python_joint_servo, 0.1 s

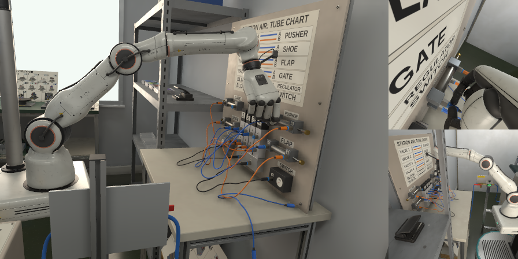R joints 17 38 46 -49 99 56, 755 -262 1118, 27 25 -93, -13 -95 -29, 0, tips 25 55 155, 28 80 157, 10 64 89, -15 62 79, -32 60 72. Torso joints 463. Base. Camera 73 -988 1311, 46 85 -24, 88 -46 8
arm.servo_j([0.304, 0.657, 0.795, -0.851, 1.728, 0.983])
arm.gripper.move(0.000)
arm.move_thumb(0.025, 0.055, 0.155)
arm.move_index(0.028, 0.080, 0.157)
arm.move_middle(0.010, 0.064, 0.089)
arm.move_ring(-0.015, 0.062, 0.079)
arm.move_little(-0.032, 0.060, 0.072)
torso.move(0.463)
base.move(0.000, 0.000, 0.000)

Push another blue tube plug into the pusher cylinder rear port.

arm.servo_j([0.302, 0.659, 0.795, -0.849, 1.728, 0.983])
arm.move_thumb(0.025, 0.053, 0.155)
arm.move_index(0.028, 0.082, 0.157)
arm.move_ring(-0.014, 0.062, 0.078)
arm.move_little(-0.031, 0.060, 0.072)
